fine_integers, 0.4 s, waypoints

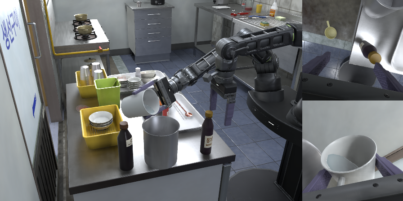R 832 81 244, 91 37 -19, 32 -32 89, 97. L 549 200 217, 0 0 -100, 0 -100 0, 110. Camera 1056 1050 777, -23 -86 -46, -96 27 -1
83247,8124,24409,15250,14721,16230,9668,54950,19954,21714,31412,2,-20,11000

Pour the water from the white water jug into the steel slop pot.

82981,8246,24581,14580,14758,16040,8780,54930,19928,21730,31418,2,0,11000
